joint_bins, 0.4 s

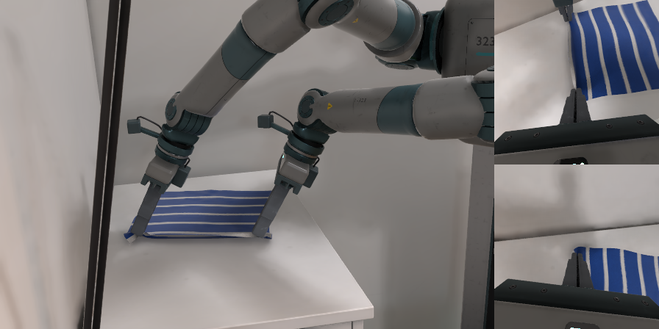R joints 110 -7 129 109 -71 -29 -54, 573 -581 30, 23 -41 -88, -87 -49 0, 2. L joints 86 -20 -100 87 63 -63 54, 456 -368 28, 23 -41 -88, -87 -49 0, 2. Torso joints 612. Camera 1259 217 478, -76 -58 -30, -59 81 -5

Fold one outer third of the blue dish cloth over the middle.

130 125 133 123 117 135 143 0 129 135 129 129 130 130 123 0 128
